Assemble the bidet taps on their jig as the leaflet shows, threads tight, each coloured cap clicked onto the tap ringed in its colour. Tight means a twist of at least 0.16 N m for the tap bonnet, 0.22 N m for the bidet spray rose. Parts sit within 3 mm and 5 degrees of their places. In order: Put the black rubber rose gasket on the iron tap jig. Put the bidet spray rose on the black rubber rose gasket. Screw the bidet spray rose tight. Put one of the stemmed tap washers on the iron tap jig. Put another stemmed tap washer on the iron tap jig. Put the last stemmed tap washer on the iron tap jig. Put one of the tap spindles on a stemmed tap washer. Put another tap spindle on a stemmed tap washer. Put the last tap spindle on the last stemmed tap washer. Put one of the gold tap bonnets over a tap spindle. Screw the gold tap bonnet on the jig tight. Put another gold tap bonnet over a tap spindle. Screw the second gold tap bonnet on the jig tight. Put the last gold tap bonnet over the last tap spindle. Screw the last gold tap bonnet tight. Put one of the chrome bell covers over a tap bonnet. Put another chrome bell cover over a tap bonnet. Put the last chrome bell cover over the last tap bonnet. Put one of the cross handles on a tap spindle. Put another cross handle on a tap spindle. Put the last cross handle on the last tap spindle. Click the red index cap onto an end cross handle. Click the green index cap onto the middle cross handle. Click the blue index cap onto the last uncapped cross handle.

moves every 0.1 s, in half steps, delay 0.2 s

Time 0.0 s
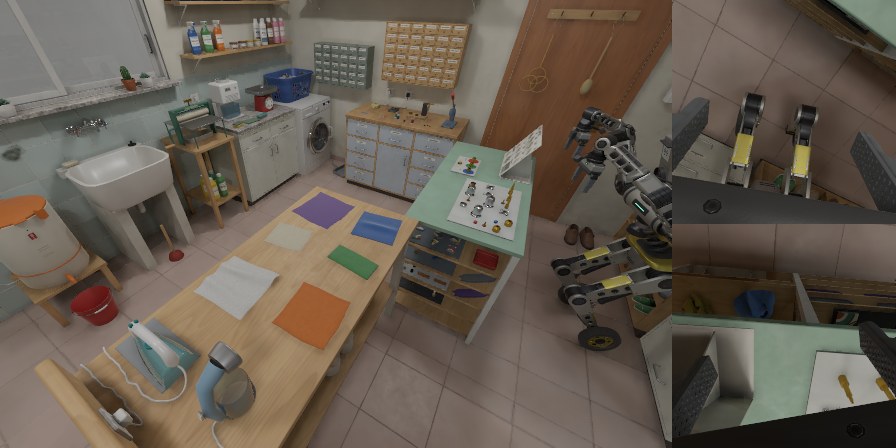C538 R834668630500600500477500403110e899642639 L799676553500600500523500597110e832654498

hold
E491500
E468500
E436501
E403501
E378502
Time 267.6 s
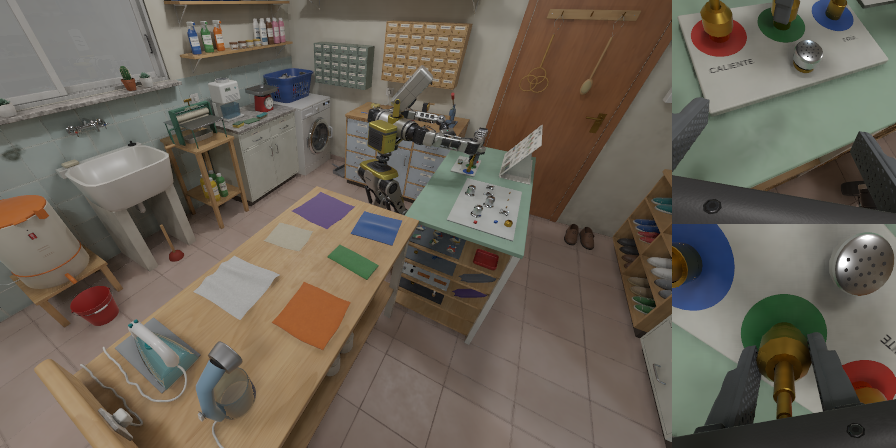C538 R743725713500600500478500598037e701669654 L717711755534563430410500456110e627670809

R502500500500604500500
R502500500500604498500
R502500500500602498500
R502500500500602500500e502496501
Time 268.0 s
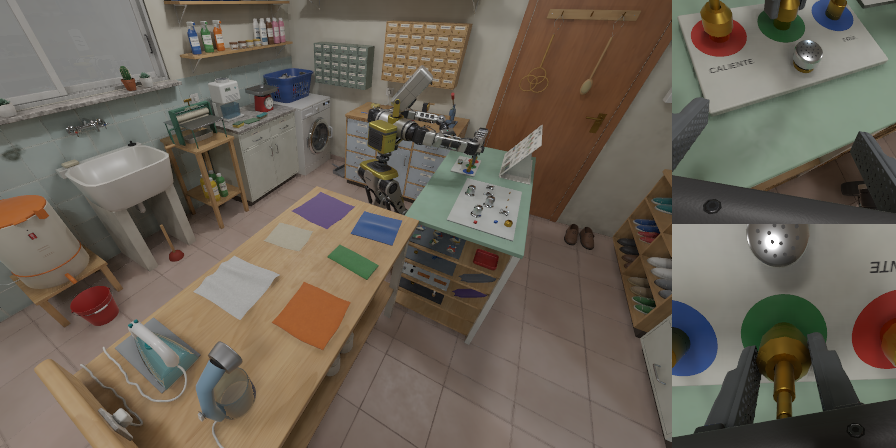C538 R743725713500600500553500585037e701670654 L717711755534563430410500456110e627670809

R500500500500604500500
R500500500500604500500
R500500500500602500500
R500500500500602500500
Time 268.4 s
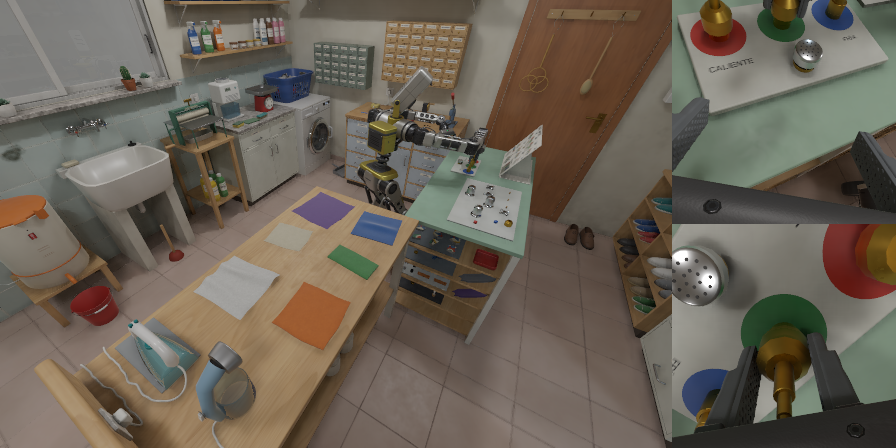C538 R743725713500600500597500523037e702670654 L717711755534563430410500456110e627670809

R502500500500602500500
R502500500500604500500
R502500500500604498500
R502500500500602498500
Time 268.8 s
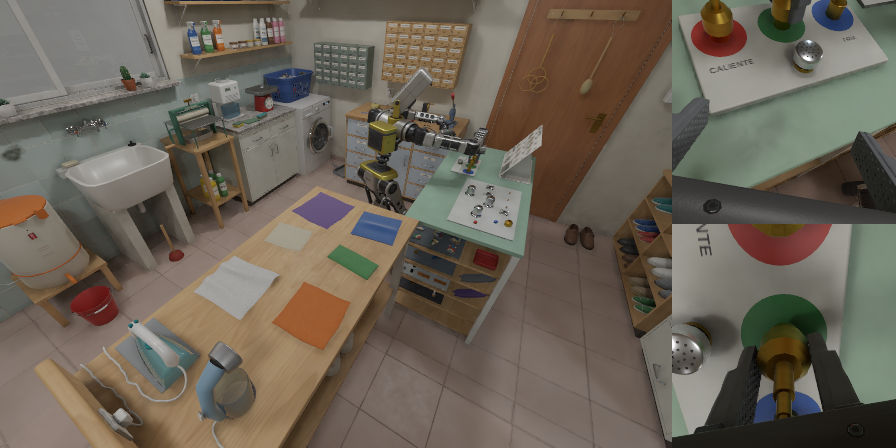C538 R743725713500600500586500449037e701671654 L717711755534563430410500456110e627670809

R502500500500602500500
R502502500500604500500
R502502500500604498500e500496500
R502500500500602498500
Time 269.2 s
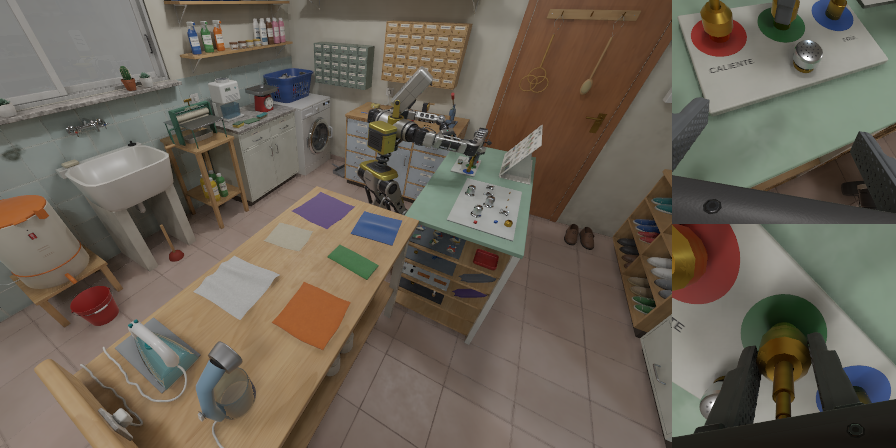C538 R743725713500600500525500403037e701672654 L717711755534563430410500456110e627670809

R501500498500602500500
R501500498500604500500
R501502498500604500500
R501502498500602500500
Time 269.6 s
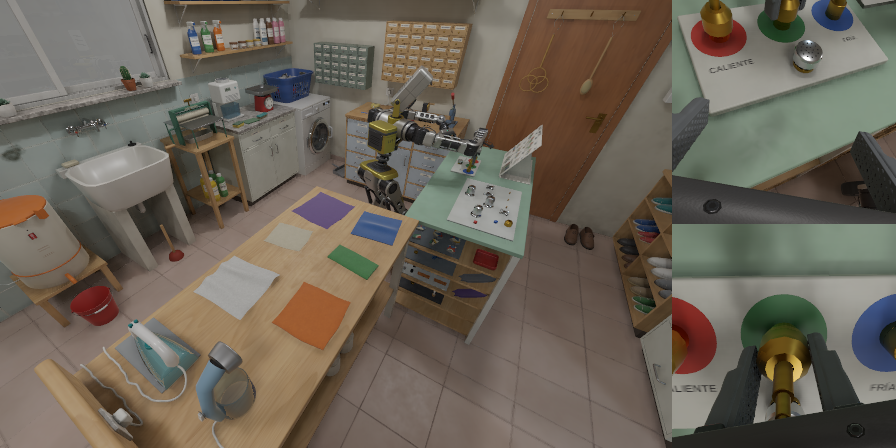C538 R743725713500600500450500413037e701672654 L717711755534563430410500456110e627670809

R501502498500602500500
R501502498500604500500
R501502498500592500500
R501502498500570500500
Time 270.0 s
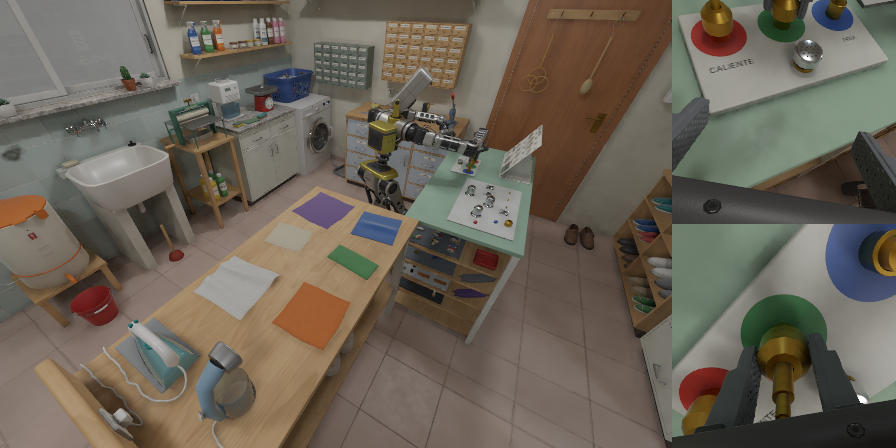C538 R743725713500600500404500473037e701673654 L717711755534563430410500456110e628670809

R501502498500546500500
hold
hold
hold
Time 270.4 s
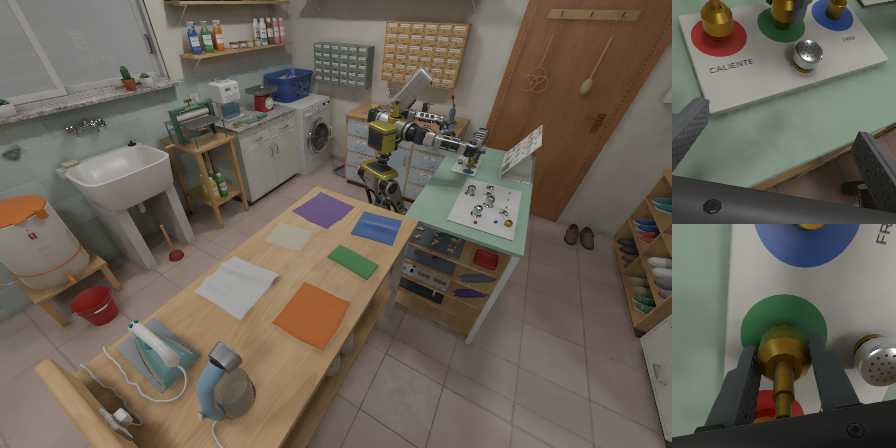C538 R743725713500600500402500517037e701673654 L717711755534563430410500456110e628670809

R501500498500500500515
R501500498500500500514
hold
hold
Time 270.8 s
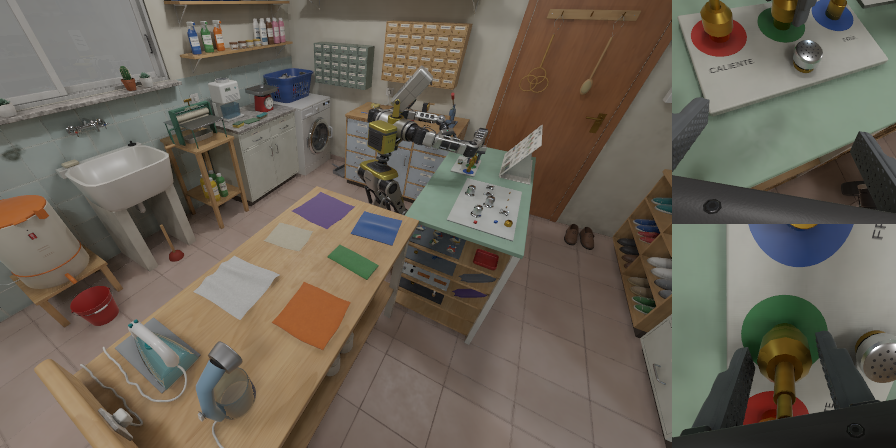C538 R743725713500600500402500520052e701673654 L717711755534563430410500456110e628670809

R500500500500482500500
R500502500500452500500
R500502500500424500500
R500500500500408500500
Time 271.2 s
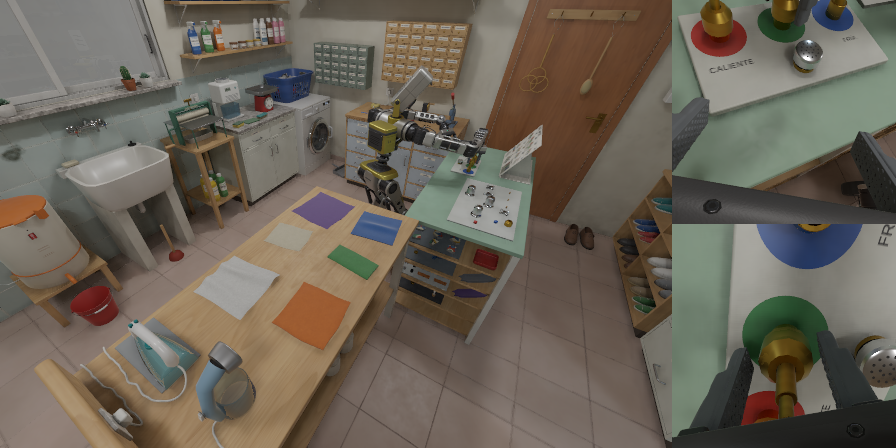C538 R743726713500600500400500503051e701673654 L717711755534563430410500456110e628670809

R498500500500400500500e502490500
R498500500500398500500
R500500500500398500500
R500500500500398500500
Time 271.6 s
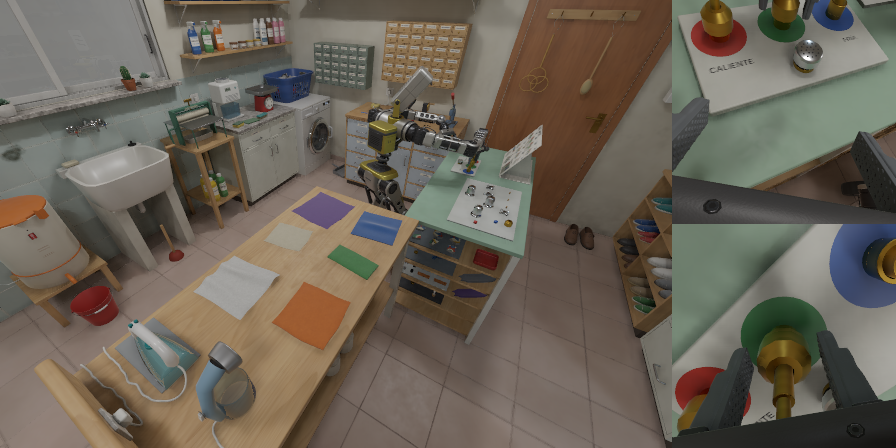C538 R743726713500600500418500443051e701672654 L717711755534563430410500456110e627670809

R500500502500398500500
R500500502500398500500
R500500500500398500500
R500500500500396500500
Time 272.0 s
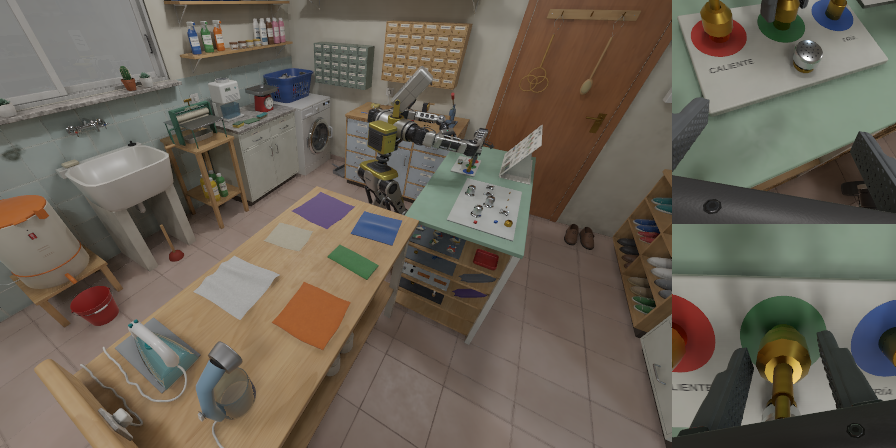C538 R743726713500600500491500400051e701672654 L717711755534563430410500456110e627670809

R500500500500396500500
R500500500500398500500
R500500500500398500500
R500500498500398500500
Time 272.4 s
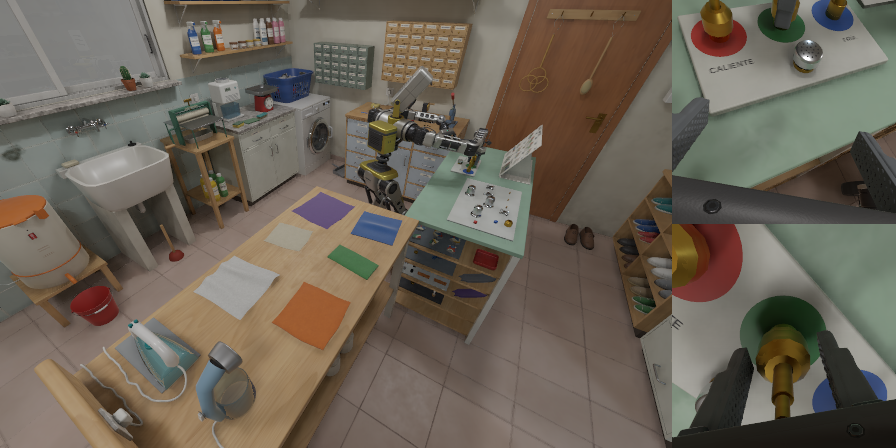C538 R743726713500600500563500423051e701671654 L717711755534563430410500456110e627670809

R500498500500398500500
R500498500500398500500
R500500500500398500500e502490500
R500500500500398500500
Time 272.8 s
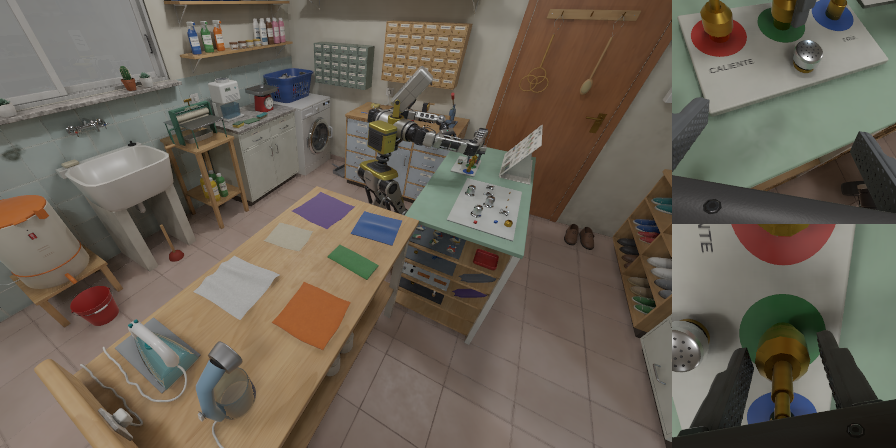C538 R743725713500600500599500489051e701671654 L717711755534563430410500456110e627670809

R500498500500398500500
R500498500500398500500
R502500500500398500500
R502502500500398500500
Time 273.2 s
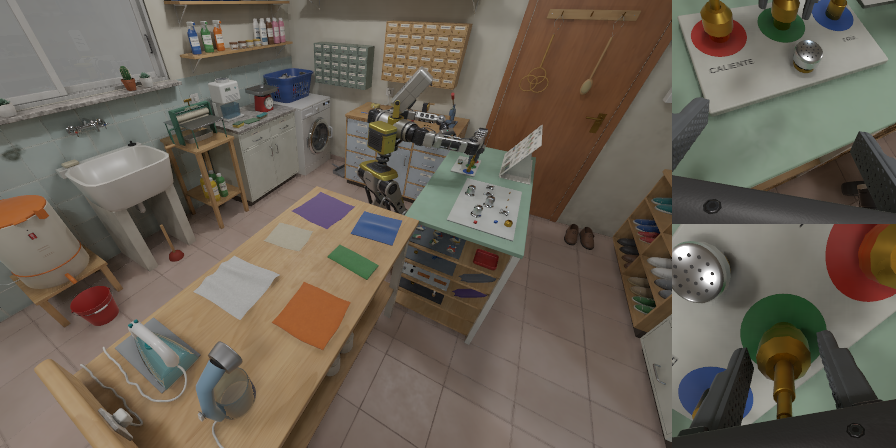C538 R743725713500600500584500554051e702670653 L717711755534563430410500456110e627670809

R500502500498398500500
R500500500498398500500
R500498500500404500500
R500500500500414502500
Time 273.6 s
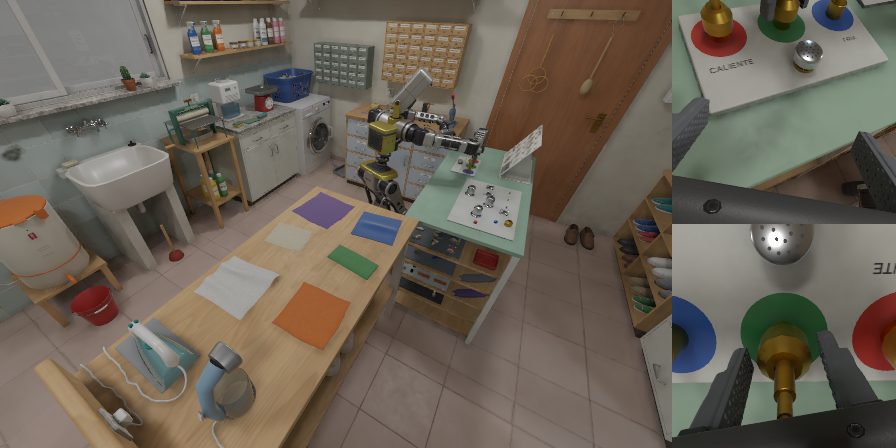C538 R743725713500600500523500597051e702670653 L717711755534563430410500456110e627670809

R500500500500438500500
R500500500500470500500
hold
hold
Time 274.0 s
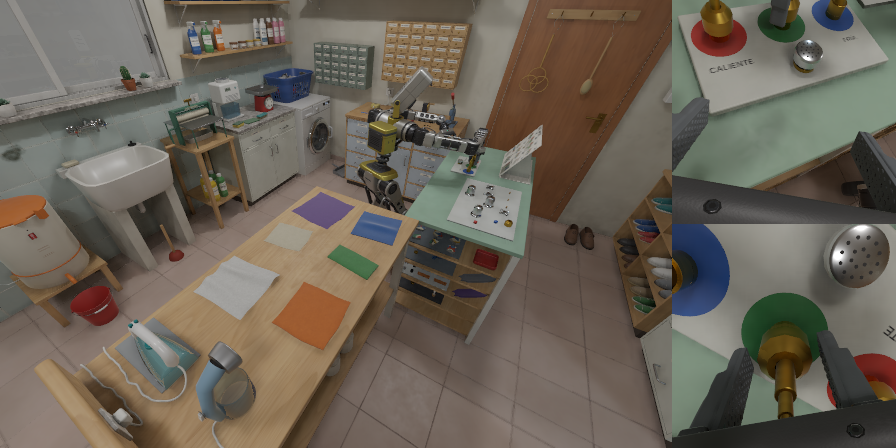C538 R743725713500600500468500595051e702670653 L717711755534563430410500456110e627670809

R498500500500502500496
hold
R500500500500500500496
R502500500500500500496
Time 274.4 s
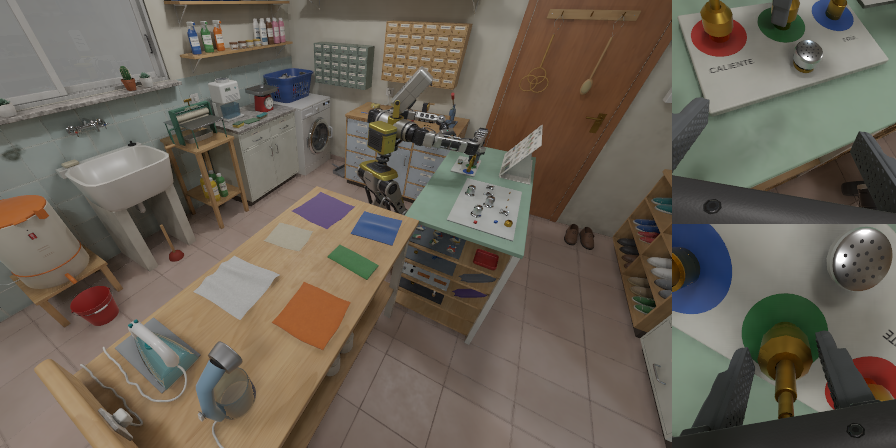C538 R743725713500600500468500595047e702670653 L717711755534563430410500456110e627670809

R500500500500500500496
R500500500500500500496
R500500500500500500496
R500500500500500500496
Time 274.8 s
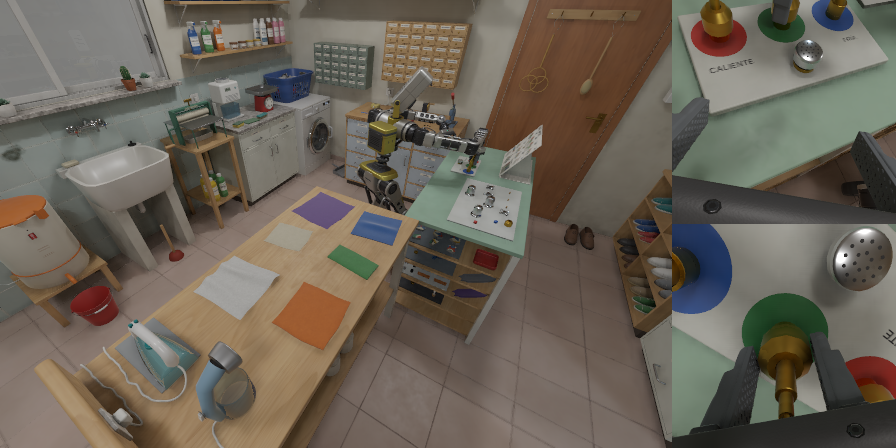C538 R743725713500600500468500595039e702670653 L717711755534563430410500456110e627670809

R501500498500500500496
hold
R501502498498512500500
R502502500500532500500
R502502500500556500500
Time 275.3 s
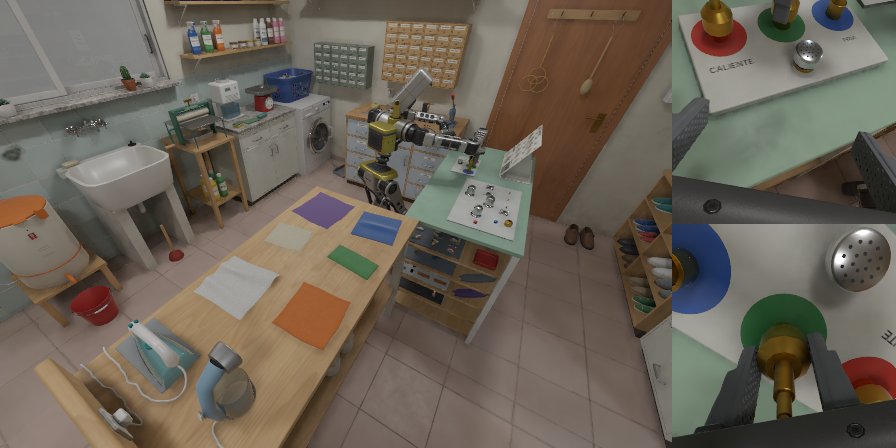C538 R743725713500600500471500596037e702670654 L717711755534563430410500456110e627670809

R502502500500580500500e500494500
R500502500500594500500
R500502500500600500500
R500502500500600500500
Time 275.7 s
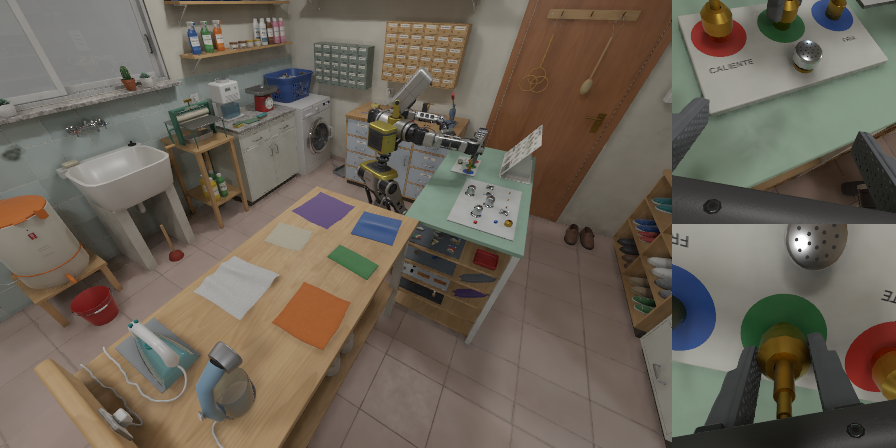C538 R743725713500600500525500597037e702669654 L717711755534563430410500456110e627670809

R500502500500598500500
R500502500500598500500
R500502500500598500500
R502502500500598500500
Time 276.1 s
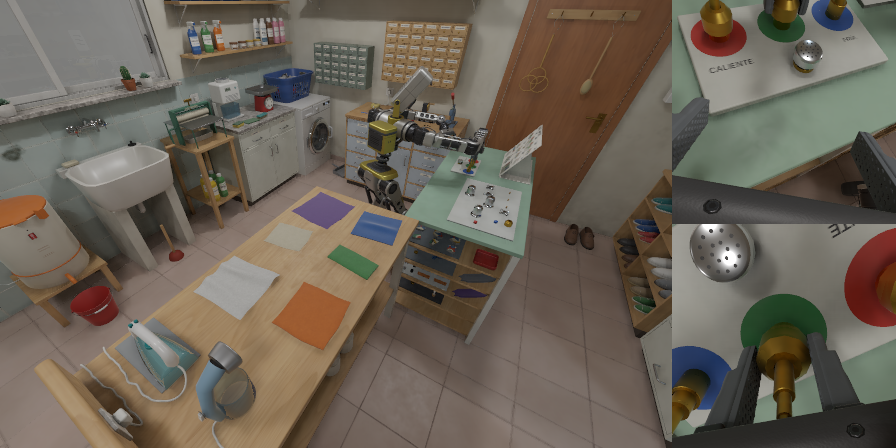C538 R743725713500600500579500561037e702670654 L717711755534563430410500456110e628670809

R502502500500600500500
R502502500500600500500
R502502500500598500500
R502502500500598500500
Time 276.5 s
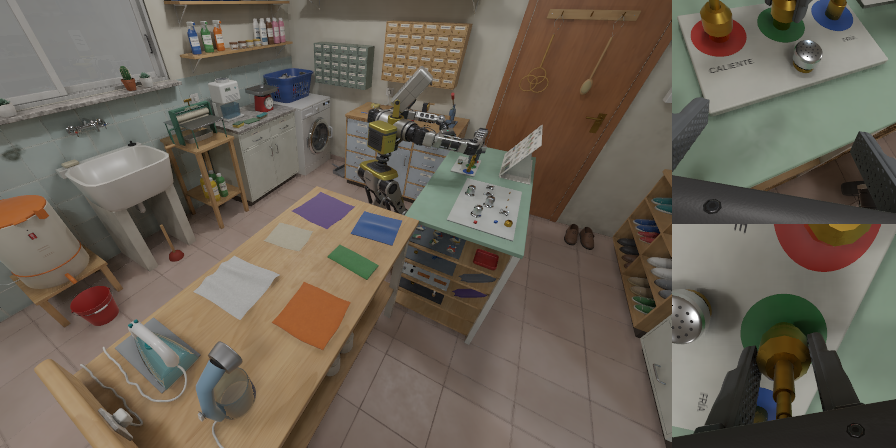C538 R743725713500600500598500482037e701671653 L716711755534563430410500456110e627670809

R502502500500600500500
R502502500500600500500
R502504500500600500500e500496500
R502504500500598500500
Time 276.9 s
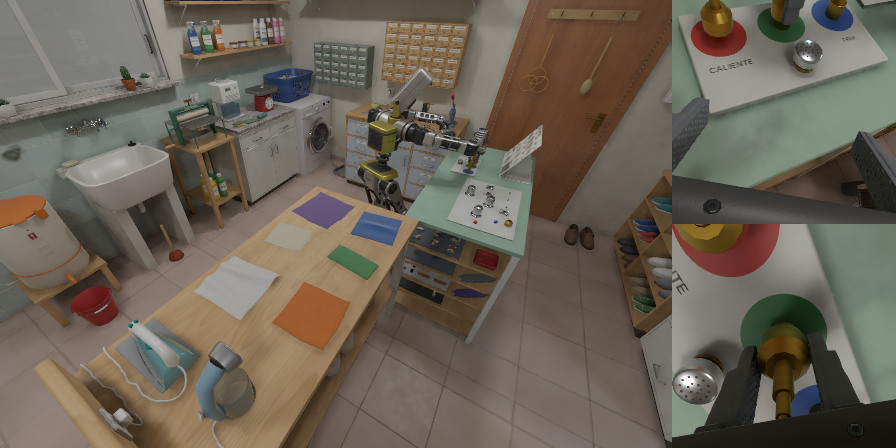C538 R742725713500600500560500420037e701672654 L717711755534563430410500456110e627670809

R502504500500598500500
R502504500500600500500
R502502500500600500500
R502504500500598500500
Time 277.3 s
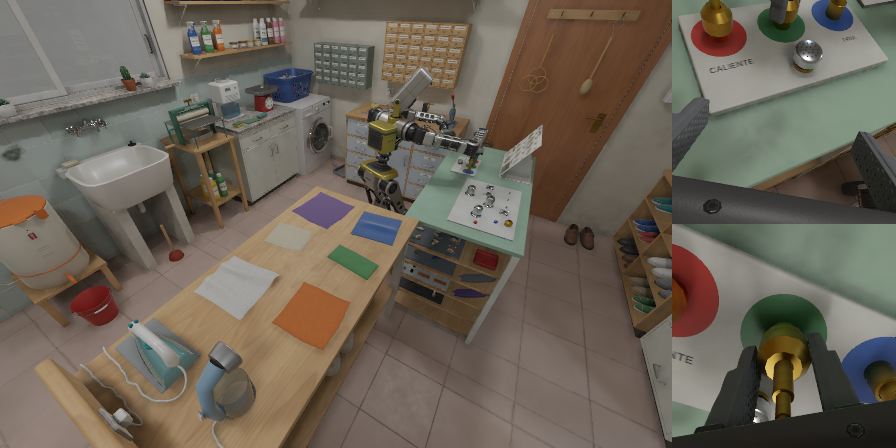C538 R742725713500600500489500401037e701671654 L717711755534563430410500456110e627670809

R502504500500598500500
R502504500500600500500
R502504500500600500500
R502504500500598500500
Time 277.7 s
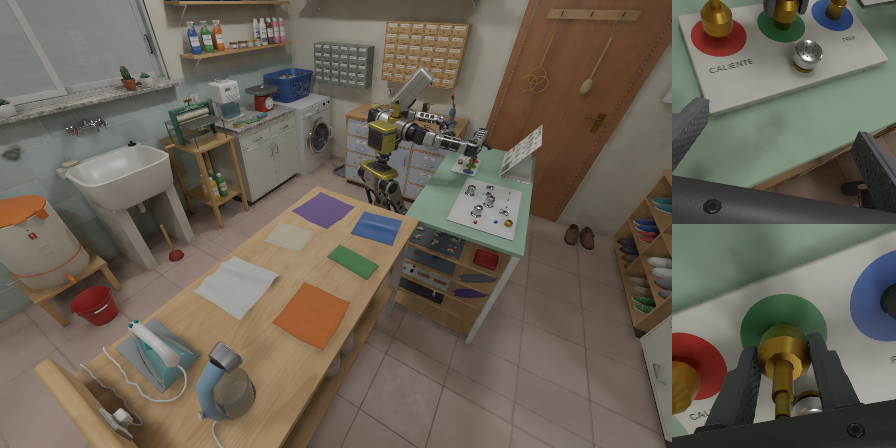C538 R742725713500600500431500427037e701672654 L716711755534563430410500456110e628670809

R502504500500598500500
R502504500500588500500
R502504500500568500500
R502504500500544500500e502496500
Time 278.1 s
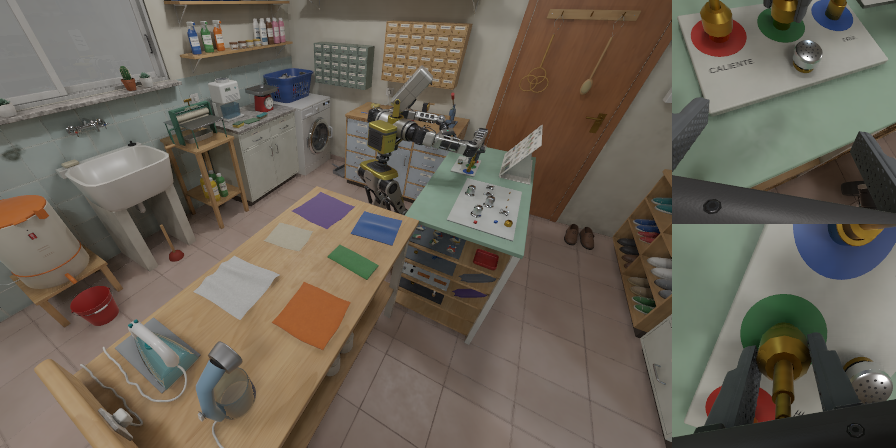C538 R743726713500600500400500500037e701673654 L717711755534563430410500456110e628670809

hold
R502504500500504500500
hold
hold
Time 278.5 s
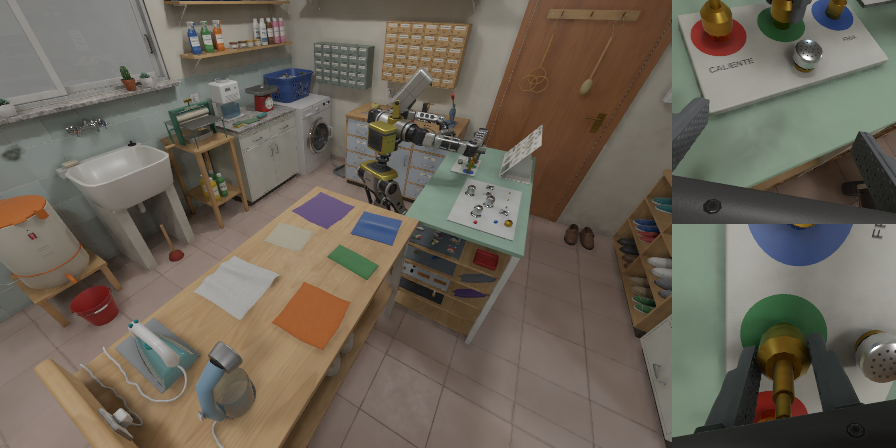C538 R743726713500600500402500519037e701673654 L717711755534563430410500456110e627671809

R502504500500500500514
hold
hold
hold
R500498500500482500500
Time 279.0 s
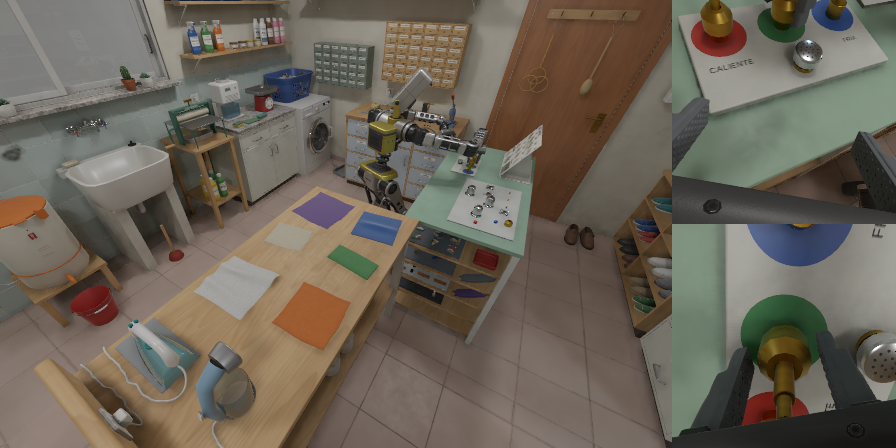C538 R743726713500600500402500520051e701673654 L717711755534563430410500456110e627670809

R498500500500450500500
R498500500500424500500
R500500500500408500500
R502500500500400500500
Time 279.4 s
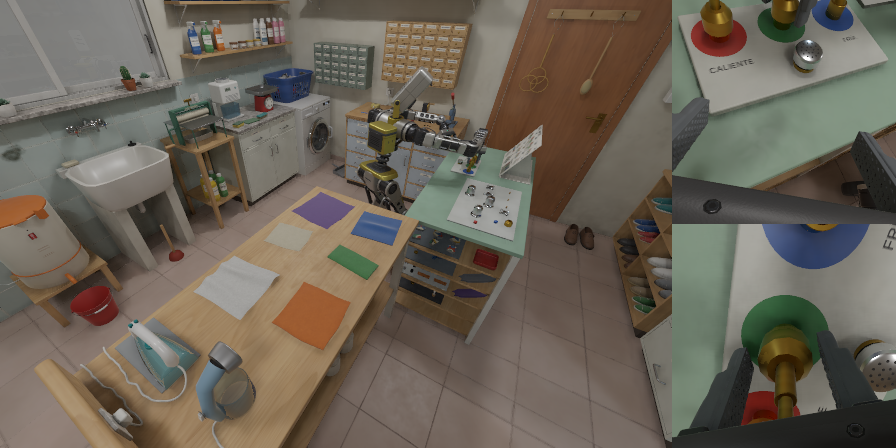C538 R743726713500600500400500495051e701673654 L717711755534563430410500456110e627670809

R500500500500398500500
R500498500500398500500
R500498498500398500500
R500500498500398500500
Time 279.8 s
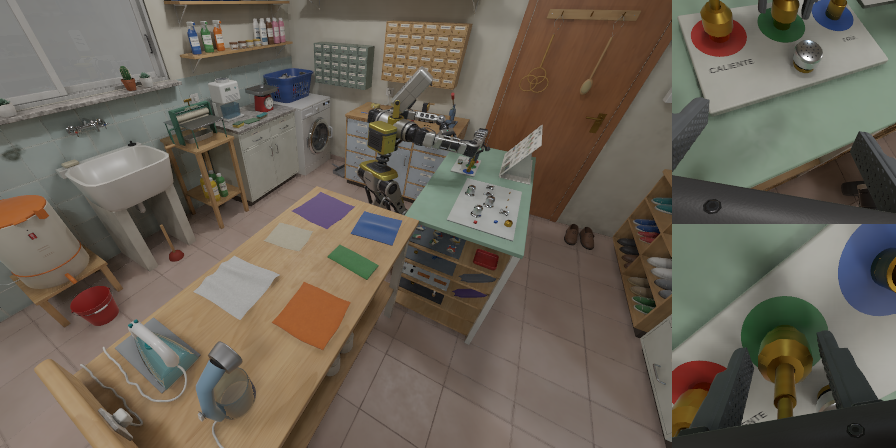C538 R743726713500600500430500428051e701672654 L717711755534563430410500456110e627670809

R500500500500398500500
R500500500500398500500
R500500500500398500500e500490500
R500500500500398500500
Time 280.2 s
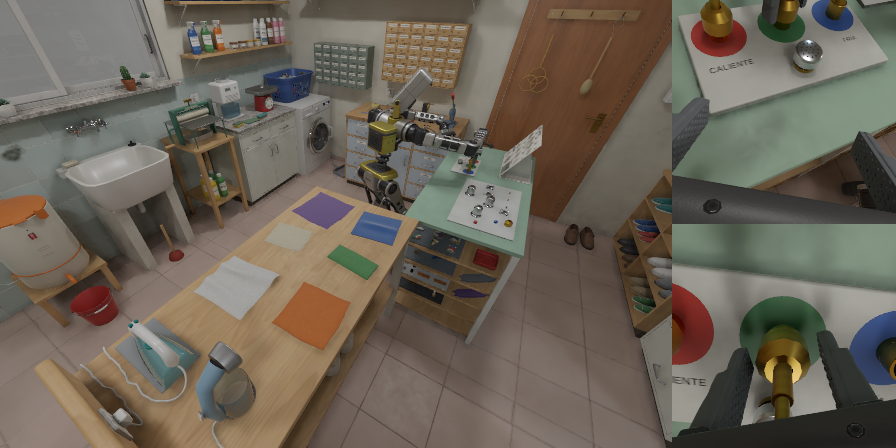C538 R743726713500600500500500400051e701672654 L717711755534563430410500456110e627670809

R500500500500398500500
R500502500500396500500
R500500500500396500500
R500500500500398500500
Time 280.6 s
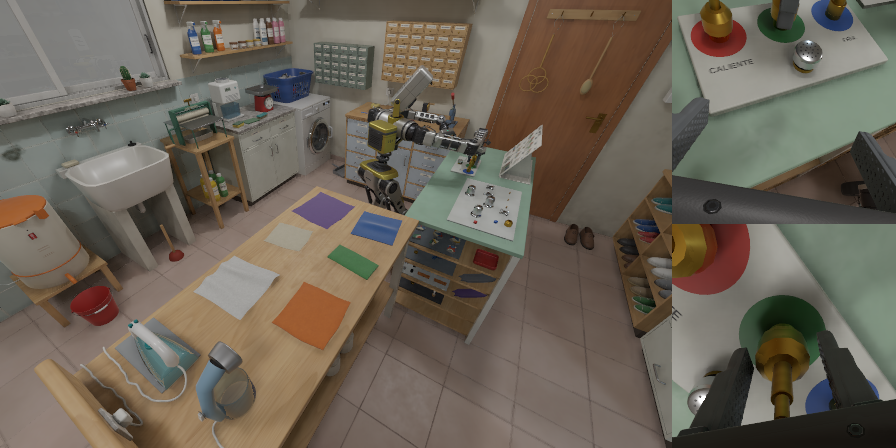C538 R743726713500600500570500429051e701671654 L717711755534563430410500456110e628670809

R500500500500398500500
R500500500500398500500
R500498500500398500500
R500498500500398500500
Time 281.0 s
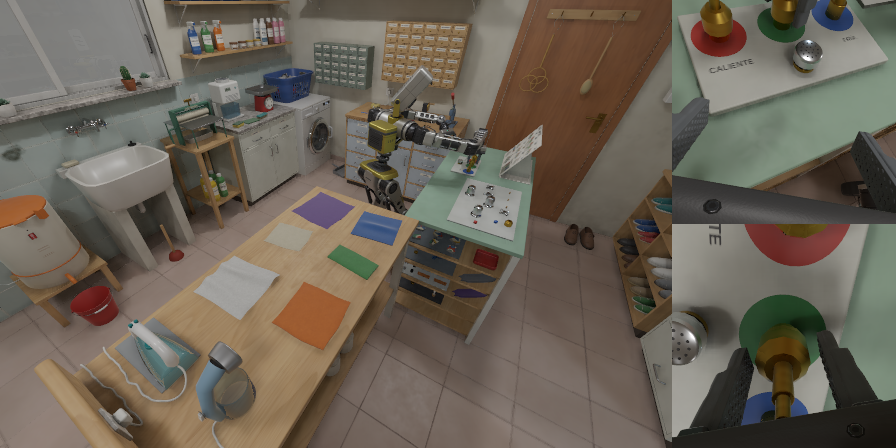C538 R743726713500600500600500499051e701670653 L717711755534563430410500456110e628670809

R500500500498398500500
R500500500498398500500
R500500500500398502500
R500500500500398502500
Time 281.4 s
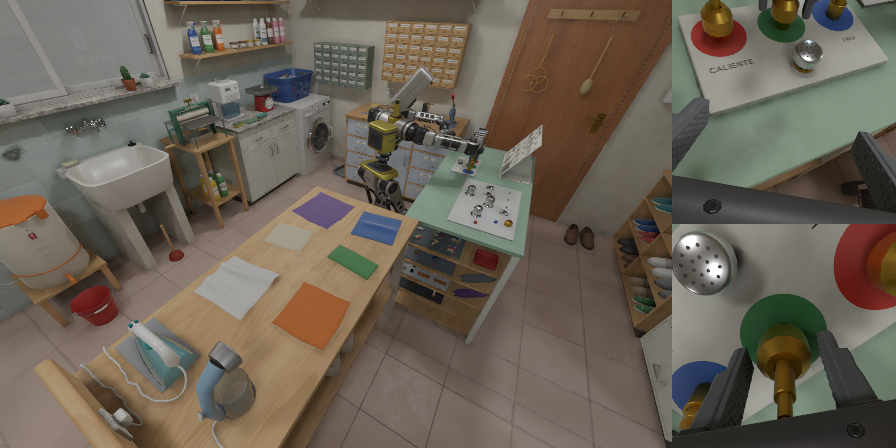C538 R743726713501600500579500562051e701670653 L717711755534563430410500456110e628670809

R500500500500398500500
R500498502500402500500
R500498500500414500500
R500500500500438500500
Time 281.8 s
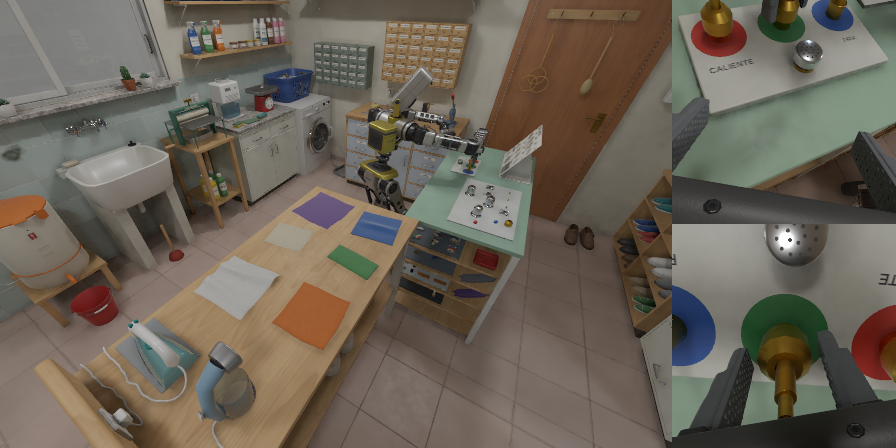C538 R743726713500600500504500600051e701670654 L717711755534563430410500456110e627670809

R500502500500472500500
hold
hold
R500500500500500500496
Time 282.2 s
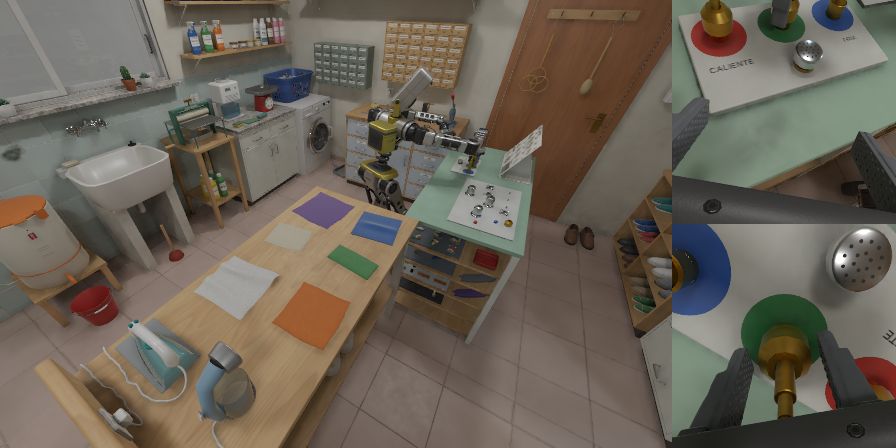C538 R743726713500600500468500595051e701670654 L717711755534563430410500456110e627670809

hold
R500500500500500500496
hold
R500500500500500500496
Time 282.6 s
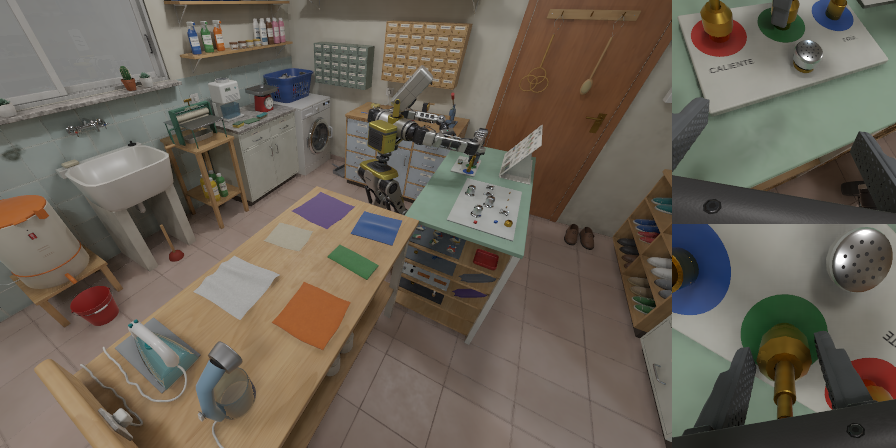C538 R743726713500600500468500595043e701670654 L717711755534563430410500456110e627670809

hold
R500500500500500500496
hold
R500500500500500500496
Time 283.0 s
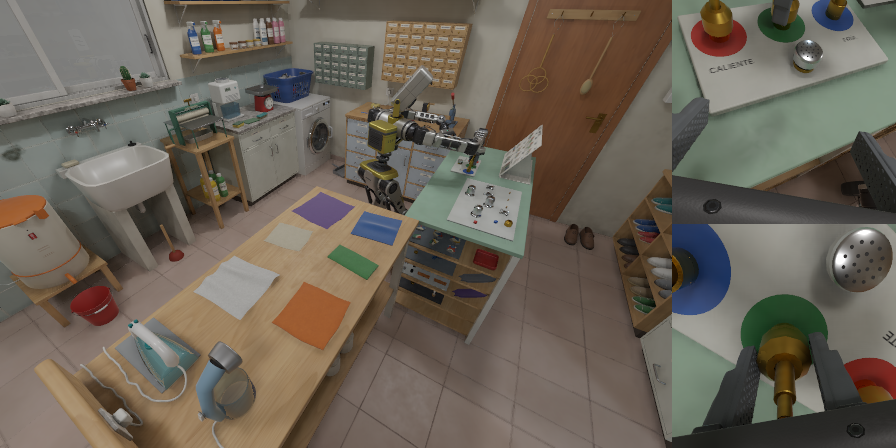C538 R743726713500600500468500595037e701670654 L717711755534563430410500456110e627670809

hold
R500500500500512500500
R500500500500532500500
R500500500500556500500e502494501
R502500500500580500500
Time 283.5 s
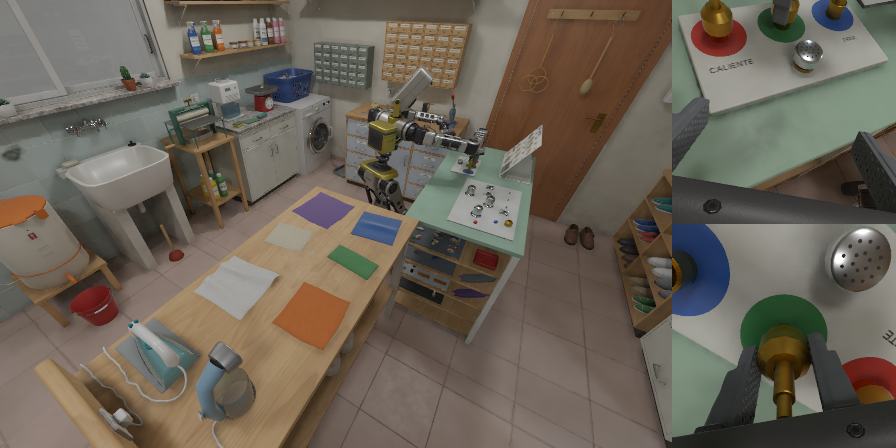C538 R743726713500600500471500596037e701670654 L717711755534563430410500456110e627670809

R502500500500594500500
R502500500500598500500
R502500500500598498500
R500500500500598498500
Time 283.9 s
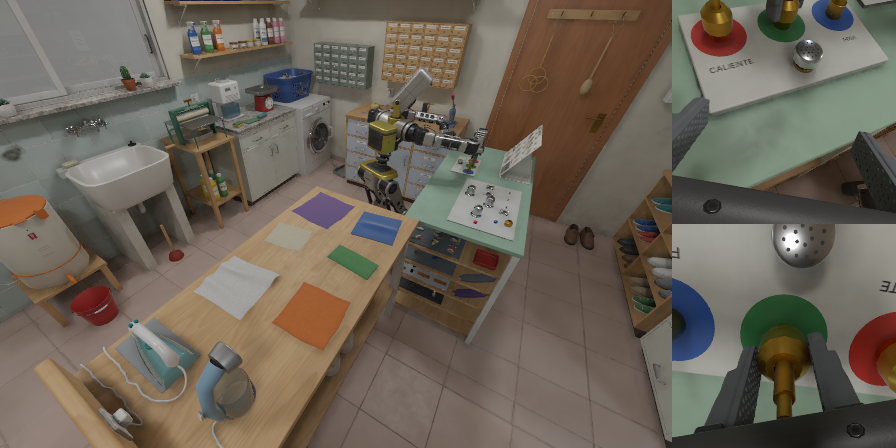C538 R743726713500600500535500594037e702670654 L717711755534563430410500456110e627670809

R500500500500598500500
R500502500500600500500
R500502502500600500500
R502502501500598500500
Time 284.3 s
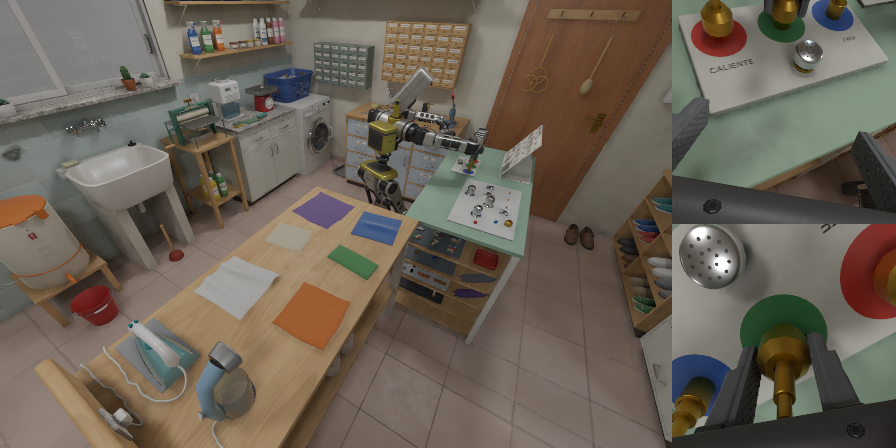C538 R743726713500600500584500554037e701670654 L717711755534563430410500456110e627670809

R502502501500598500500
R502502501500600500500
R502502501500600500500e500496500
R502502500500598500500
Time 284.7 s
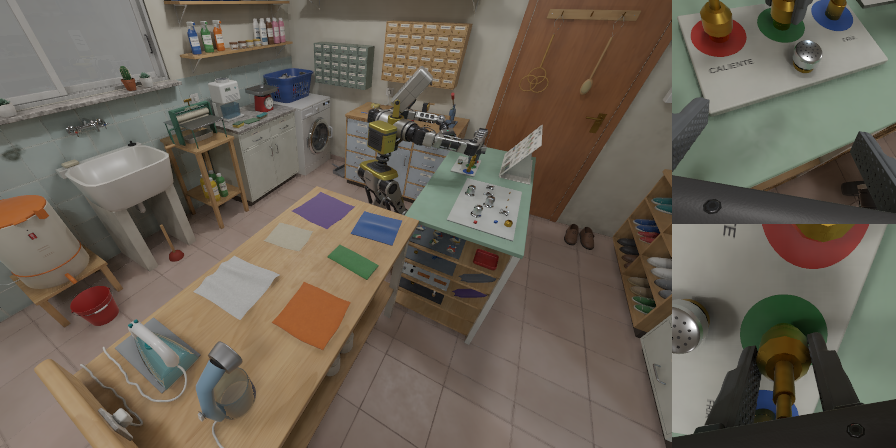C538 R743726713500600500596500473037e701671654 L716711755534563430410500456110e627670809

R502502500500598500500
R502502500500600498500
R502502500500600498500
R502502500500598500500
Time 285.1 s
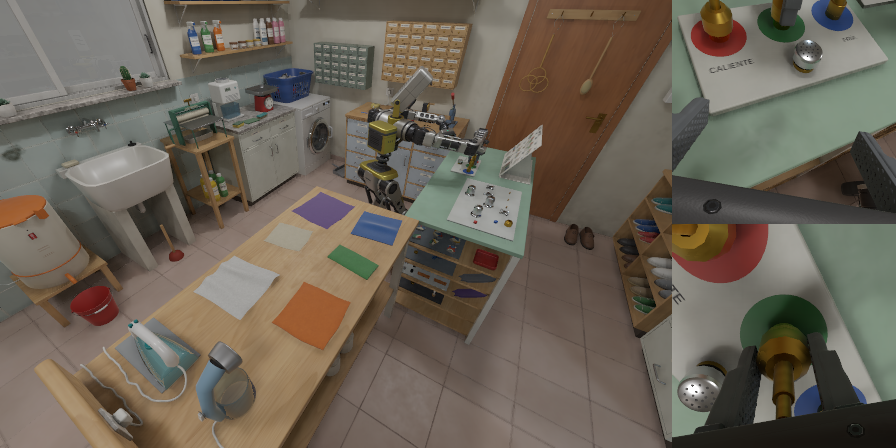C538 R743726713500600500552500415037e701671654 L717711755534563430410500456110e627670809

R502502500500598500500
R504502499500600498500
R504502499500600498500
R504504499500598500500
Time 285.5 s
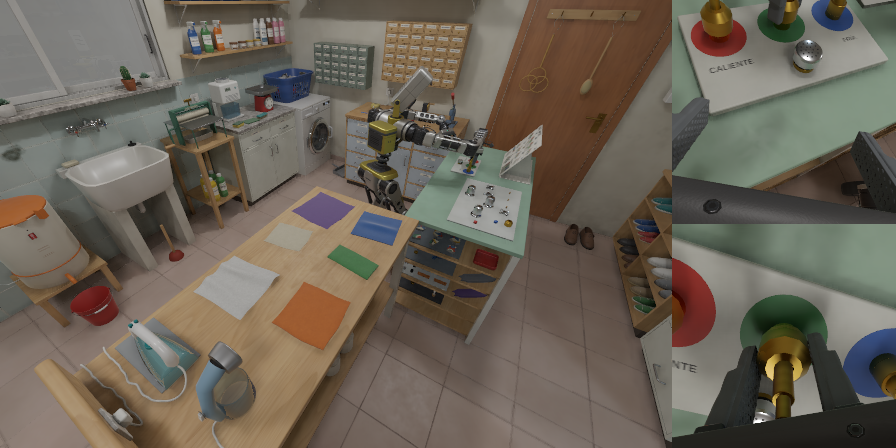C538 R742726713500600500490500401037e701672654 L717711755534563430410500456110e627670809

R503504497500598500500
R501504498500600498500
R501504498500600498500e500496498
R501504498500598500500
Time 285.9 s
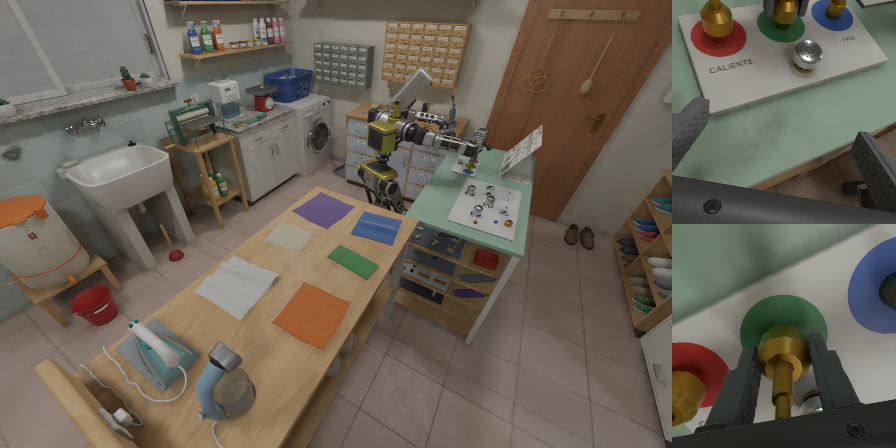C538 R743726713500600500419500442037e701673654 L716711755534563430410500456110e627670809

R501504498500588500500
R501504498500568500500
R501504498500544500500
hold
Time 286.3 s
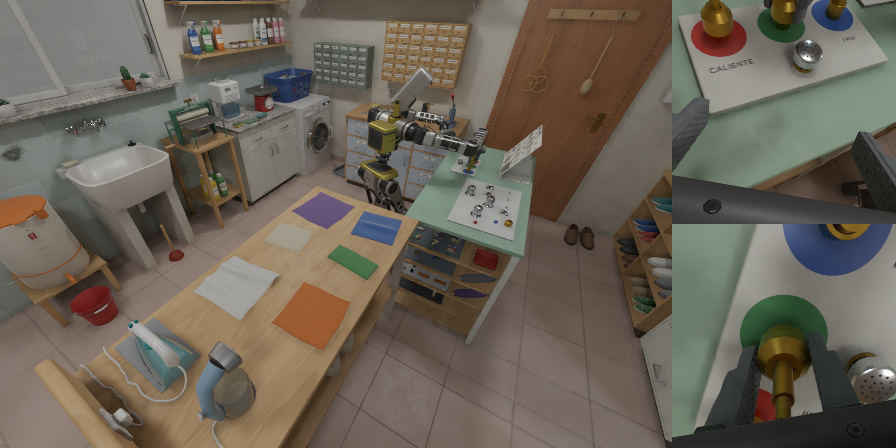C538 R743726713500600500400500506037e701673654 L717711755534563430410500456110e627670809

hold
hold
R501504498500500500514
hold
